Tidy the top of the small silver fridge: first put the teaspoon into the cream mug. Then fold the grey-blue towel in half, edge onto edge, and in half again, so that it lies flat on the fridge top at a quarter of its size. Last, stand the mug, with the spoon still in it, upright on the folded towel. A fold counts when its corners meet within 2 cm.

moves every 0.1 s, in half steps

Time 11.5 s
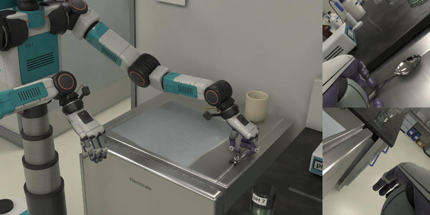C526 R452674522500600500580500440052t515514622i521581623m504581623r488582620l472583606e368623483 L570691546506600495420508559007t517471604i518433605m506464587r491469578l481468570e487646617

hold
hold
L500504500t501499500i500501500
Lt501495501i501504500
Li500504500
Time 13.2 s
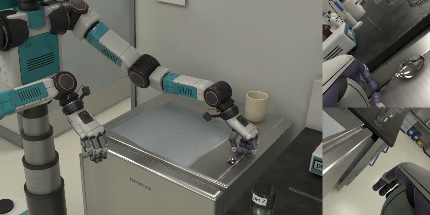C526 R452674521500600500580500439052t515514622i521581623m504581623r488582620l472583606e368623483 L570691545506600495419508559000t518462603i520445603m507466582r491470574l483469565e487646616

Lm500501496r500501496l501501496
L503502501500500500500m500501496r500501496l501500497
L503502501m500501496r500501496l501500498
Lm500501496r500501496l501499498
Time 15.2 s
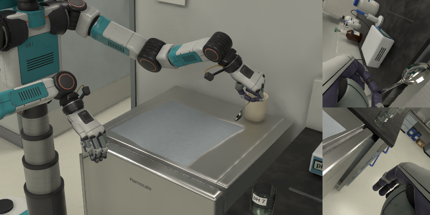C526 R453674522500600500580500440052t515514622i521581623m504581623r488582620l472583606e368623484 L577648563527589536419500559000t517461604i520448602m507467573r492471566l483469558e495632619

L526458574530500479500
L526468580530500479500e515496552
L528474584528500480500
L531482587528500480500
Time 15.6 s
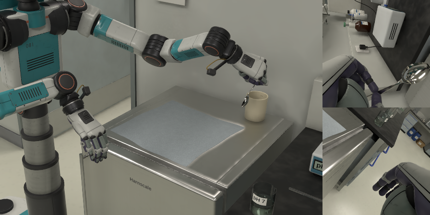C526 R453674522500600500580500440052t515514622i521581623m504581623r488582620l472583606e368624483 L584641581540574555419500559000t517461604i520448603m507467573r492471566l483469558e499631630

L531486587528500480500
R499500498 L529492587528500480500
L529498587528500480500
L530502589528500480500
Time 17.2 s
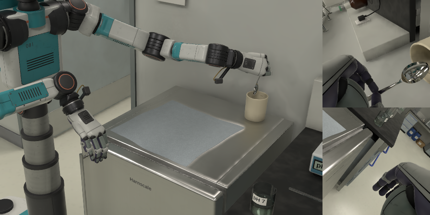C526 R453674521500600500580500440052t515514622i521581623m504581623r488582620l472583606e368624484 L596645614555536576419500559000t517461604i520447603m507467573r492471566l483469558e497635654

L497544493
L496544491
L496548491
L495546493
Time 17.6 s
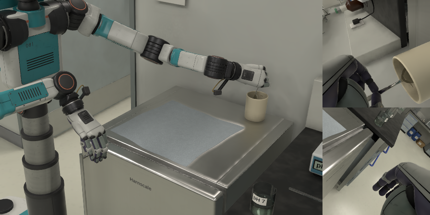C526 R452674522500600500580500440052t515514622i521581623m504581623r488582620l472583606e368623484 L595655612555536576419500559000t517461604i520447603m507467573r492471566l483469558e496638652

R500498500 L494546496
L493542499
L493538499
L496524500
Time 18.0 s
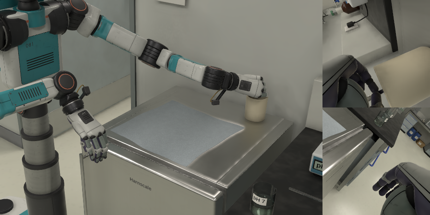C526 R453674522500600500580500440052t515514622i521581623m504581623r488582620l472583606e368623484 L594664612555536576419500559000t517460604i520447603m507467573r492471566l483469558e494642651

hold
hold
Lt501496497i500502499
Lt500499500i500501500r500500499l500500501
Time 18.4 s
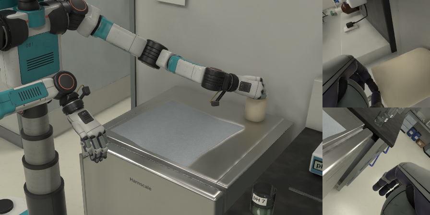C526 R453674522500600500580500440052t515514622i521581623m504581623r488582620l472583606e368623484 L594664612555536576419500559000t517460603i520447603m507467573r492471566l483469558e494642651

Lt500501500i500499500r500500501l500500501
Lr499500500l501500500
Lt500501500i500499500r500500499l501500500
Lt500502500i500499501r500500499
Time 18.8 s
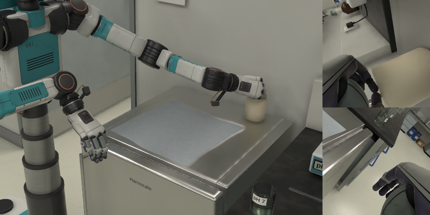C526 R453674522500600500580500440052t515514622i521581623m504581623r488582620l472583606e368623484 L594664612555536576419500559000t517461604i520446603m507467573r492471567l483469558e494642651

Lt500505500i499494501m500499503r500500503l500500502
Lt500508501i498491501l499500508
R500500500 Lt500508500i498489502m500500508l500500505
Lt500508500i499492501m500499506r500499503l500500506
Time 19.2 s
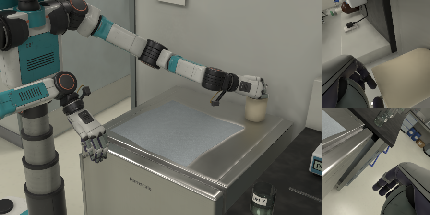C526 R453674521500600500580500440052t515514622i521581623m504581623r488582620l472583606e368623483 L594664612555536576419500559004t517470604i518436605m507467579r492471571l482469563e494642651

Lt500504500m500499503r500499503l500500505
L500498500i500498500m500499503r499499503
L498498501t501499500m500499503r499499503l500499502
R496498502 Lr499499503l501499502
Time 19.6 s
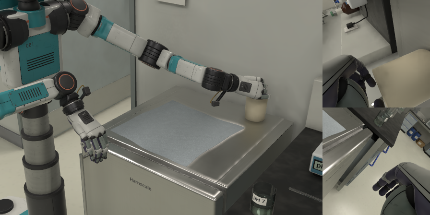C526 R453674521500600500580500440052t515514622i521581623m504581623r488582620l472583606e368623483 L594664611555536575419500559008t518472604i518433605m507465583r491469575l481469568e494642651

Lt500499500m500499503r500499503l501499502
L501500502m499499503l501499502
L501500502m499499503r500500501l500499502
hold
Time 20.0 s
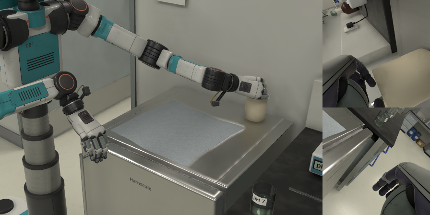C526 R453674521500600500580500440052t515514622i521581623m504581623r488582620l472583606e368623483 L594664611555536576419500559008t518472604i518433605m506464586r491468578l482468570e494642651

L499498503m500499501
L497488503
L500474500
L502458495
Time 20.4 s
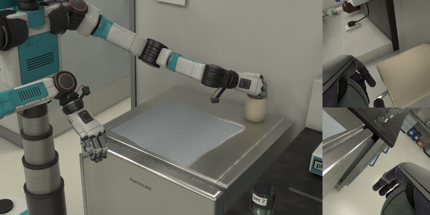C526 R453674522500600500580500440052t515514622i521581623m504581623r488582620l472583606e368623484 L594660612555536576419500559009t518472604i518433605m506464586r491468578l481468570e494641652

R500500500 L500448496
L489444489
L473446481
L456452472e505490502
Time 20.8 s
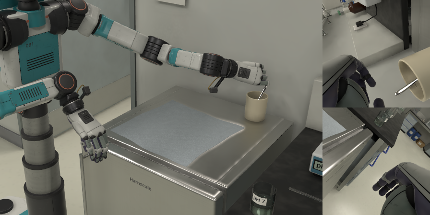C526 R453674522500600500580500440052t515514622i521581623m504581623r488582620l472583606e368623484 L590649609555536575419500559009t518472604i518433605m506464587r491468578l481468570e496639652

L448462467
R500498500 L450470467
L459478469
L475486480
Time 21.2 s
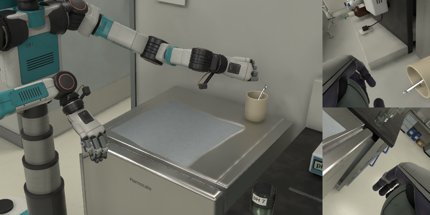C526 R453674522500600500580500440052t515514622i521581623m504581623r488582620l472583606e368623484 L580643602555536575419500559009t518472604i518433605m506464586r491468578l481468570e496638651

L489494494
hold
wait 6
Lt500501501i499499502m500500501
Lt501506507i499491510m500496507r500499503l501500502
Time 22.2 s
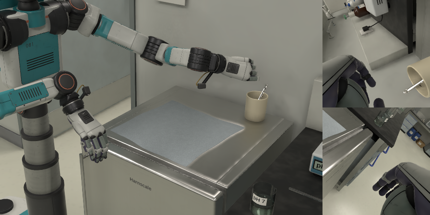C526 R453674522500600500580500440052t515514622i521581623m504581623r488582620l472583606e368623484 L580643602555536576419500559009t518472604i518432606m506464587r491468578l481468570e496638650

Lt502518515i499478514m498476528r498493523l499496513
Lt499529516i502470511m497456534r496464541l494476531
Lt499528510i504475503m499445525r497439536l491447530
Lt499519503i504487499r498442517l491439513
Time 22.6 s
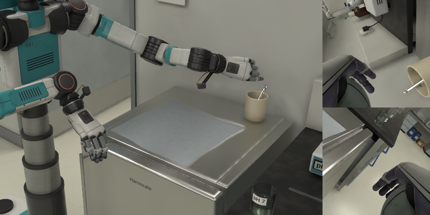C526 R453674522500600500580500440052t515514622i521581623m504581623r488582620l472583606e368623484 L580643602555536576419500559074t518500622i519401620m504421622r488434620l476443602e496638650

Lt500510500i503495499m501478500r500465501l496462499
Lt499505499m500487499r500485497l500484495
Lt497502500r500491498l500492496
R498494501 L498494501
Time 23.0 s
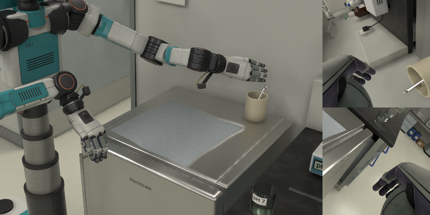C526 R453674522500600500580500440052t515514622i521581623m504581623r488582620l472583606e368623484 L580643602555536576419500559093t517509622i522396619m504397623r488399620l472404601e496638650

R498480501e495490504 L498478501l500496498e489504489
R500464500e494478507 L499460503e479500480
R500454500e494466507 L499454503e478490477
R498454501e496462506 L498456501e480484478
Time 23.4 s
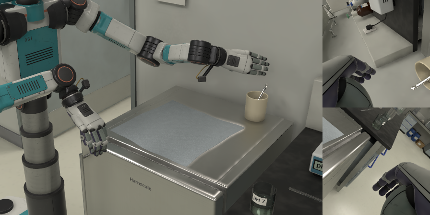C526 R453668522500600500580500440052t515514622i521581623m504581623r488582620l472583606e367619484 L580637602555536575419500559093t515510622i522396619m504395623r487394620l472398598e493638647

R500460500e495466504 L500462500e480484478
R500476500e495478504 L500476500e481494480
L500494500500500500500e484508483
hold
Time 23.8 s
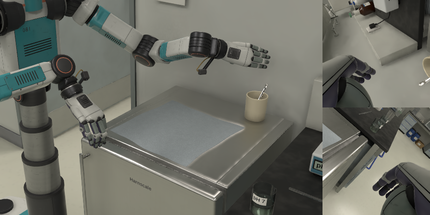C526 R453661522500600500580500440052t515514622i521581623m504581623r488582620l472583606e367614485 L580630602555536575419500559093t515510622i522396619m504395623r487394620l472398598e489636643

L500500500
hold
hold
R498496501 L486506503490500508500t500497500i500502501m500503500r500503500l500502501
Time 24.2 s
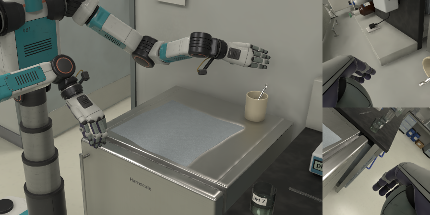C526 R453661522500600500580500440052t515514622i521581623m504581623r488582620l472583606e367614485 L580630602555536575419500559093t515510622i522396619m504395623r487394620l472398598e489637642

R500494500 L475516508480502515500t500494500i499505502m500506500r500507500l500504502
R500494500 L468522511475502519500t500491500i499508503m500509500r500509500l500506503
L466524512472502522500t500490500i500510503m500510500r500510499l500506503
L465524510471504525500t500490500i500510502m500511500r500510500
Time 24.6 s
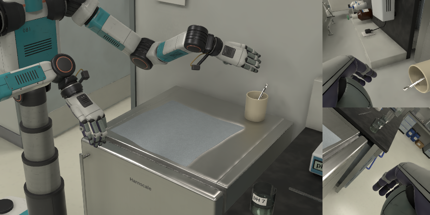C526 R453661522500600500580500440052t515514622i521581623m504581623r488582620l472583606e367614485 L573636603550556567420499560081t515500622i521405622m504404623r488405620l472405602e486640646

R498498501 L464526512473502524500t500489500i500510502m500511500r500510500l500505502
L465526514472502522500t500490500i500510501m500511500r500510500l500506503
L466526512470502523500t500492500i500506500m500505500r500504500l500506502
L466526512471502525500m500504500r500504500l501506502
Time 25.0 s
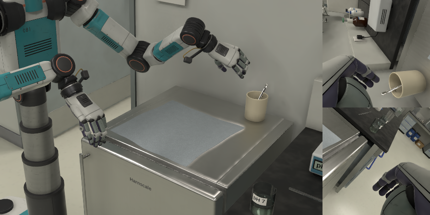C526 R453660522500600500580500440052t515514622i521581623m504581623r488582620l472583606e367614485 L565642605539577551422498562056t515488622i521417623m504417623r488416620l472412604e483645650

L466528512473502524500t500502500i500502500l500502501
L465528514473502524500t500502500l500501500
L465528514470502523500t500499500i500501500l500503501
L467530514470502523500t500496499i500503500m500502500
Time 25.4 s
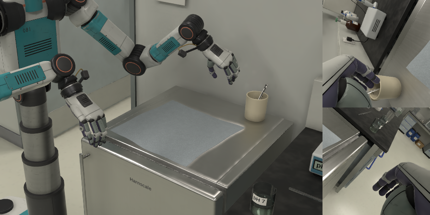C526 R453660522500600500580500440052t515514622i521581623m504581623r488582620l472583606e367614485 L557649607525591532423498564054t515488622i521419623m504419623r488418620l472415605e478650653

L465536514473502524500t500499500i500499500m500501500l500497499
L463544515473502524500t500499500i500499500l500501500
L461554516472502522500m500499500
L460564514475502519500
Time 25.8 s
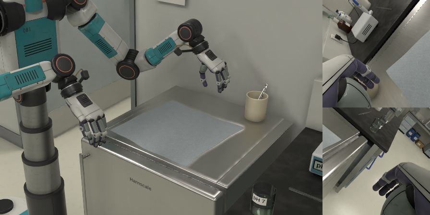C526 R453660522500600500580500440052t515514622i521581623m504581623r488582620l472583606e367614485 L549659610509599512425499566052t515486622i521419623m504419623r488418620l472417606e470656656

L462572513483502516500
L470564510489502511500l501501500
L479548506492500507500
L489526505l501501501
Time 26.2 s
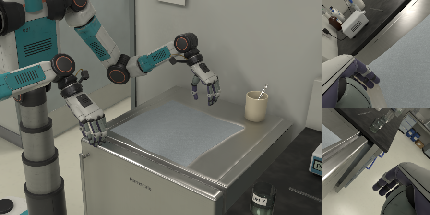C526 R453660522500600500580500440052t515514622i521581623m504581623r488582620l472583606e367614485 L542673612500600501426499567052t515485622i521419623m504419623r488418620l473418606e460662659

L496508502498500501500
hold
Ll499499500
Ll499498500
R501500502502500499500
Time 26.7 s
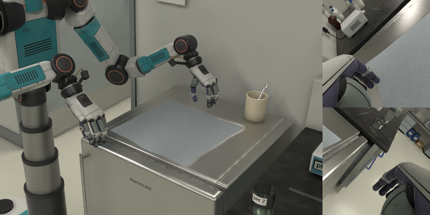C526 R453660522500600500580500440052t515514622i521581623m504581623r488582620l472583606e367614485 L541674612499600500426499567052t515485622i521419623m504419623r488418620l472418606e459662659

R504502509506502500500
R505506517513504499500
R507508527520506496500e503504501
R511510539528508495500e505504502
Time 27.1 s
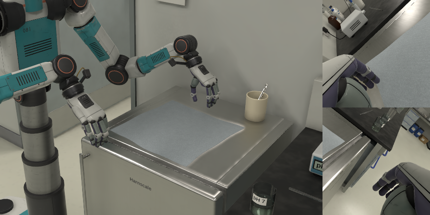C526 R454662526501600509578505438052t515514622i521581623m504581623r488582620l472583606e367615486 L541674612499600500426499567052t515485622i521419623m504419623r488418620l472417606e459662659

R513510549535510496500e508506503 Lt500501500
R514508557542514496500e508508503
R516506565550518497500e508510503
R519502572558520498500e509512505
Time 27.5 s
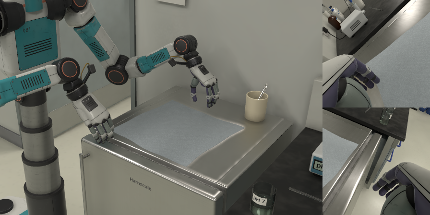C526 R457663537506594534573520435052t515514622i521581623m504581623r488582620l472583606e369616486 L541674612499600500426499567052t515486622i521419623m504419623r488418620l472417606e459662659

R521494578563524500500e511512506
R523486583571530504500e514512507
R524478585577536510500e512516508
R527468582583538514500e512516508
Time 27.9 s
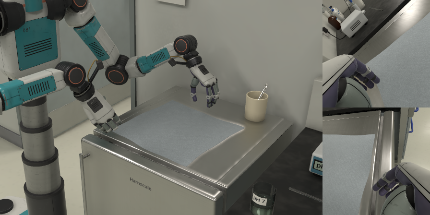C526 R463660558518560578556559441052t515514622i521581623m504581623r488582620l472583606e372619488 L541674612499600500426499567052t515486622i521419623m504419623r488418620l472417606e459662659

R532458578589542518500e515516509
R536448567594546524500e515518511
R542440556598548534500e516520513
R548436543603550540500e517522515
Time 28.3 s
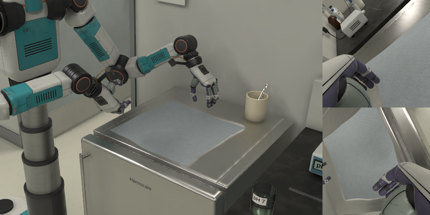C526 R472647574542504590527595483052t515514622i521581623m504581623r488582620l472583606e376623490 L541674612499600500426499567052t515486622i521419623m504419623r488418620l472417606e459662659

R554434528609550544500e517522515
R559438508611550550500e517522515
R563444491615548555500e518522517
R566454475618546558500e516524517
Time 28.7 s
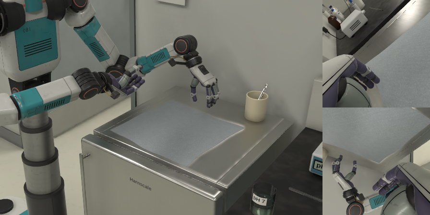C526 R486632575578464551499581558052t515514622i521581623m504581623r488582620l472583606e380628494 L541674612499600500426499567052t515486622i521419623m504419623r488418620l472417606e459662659

R567468462622546561500e516524519
R568480455626544561500
R569490457629542557500
R568498470625540553500
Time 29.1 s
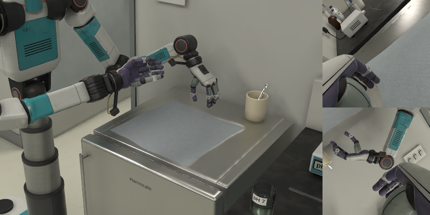C526 R502628564599486492508499600052t515514622i521581623m504581623r488582620l472583606e385633498 L541674612499600500426499567052t515486622i521419623m504419623r488418620l472417606e459662659

R563508485618538547500e548526539
R554524495611536545500e550524544
R543540506598536544500e552518543
R533546523570536540500e557508546
